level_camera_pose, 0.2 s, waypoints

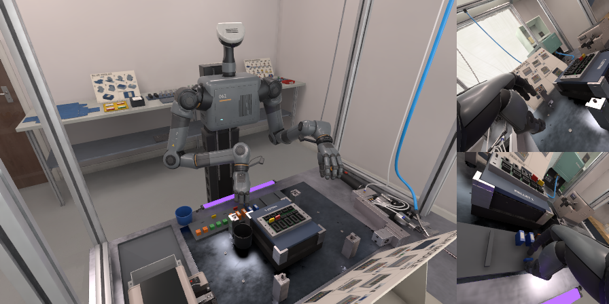R 53 662 779, 0 100 0, -10 0 -100, 5, tips 17 31 123, 25 61 124, 6 43 75, -13 40 67. L 379 528 782, -3 88 -47, 1 47 88, 55, tips 17 -11 124, 27 -82 125, 6 -83 125, -16 -84 121. Base. Camera 692, -1 47 88, 100 3 0
R513666445500600500490500400005t500500500i500500500m500500500r500500500 L595632445497588453501547588055t500500500i500500500m500500500r500500500 B500500500

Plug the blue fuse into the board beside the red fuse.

R513666445500600500490500400001t500504500i500497500m500500499r500500499 Li500499500
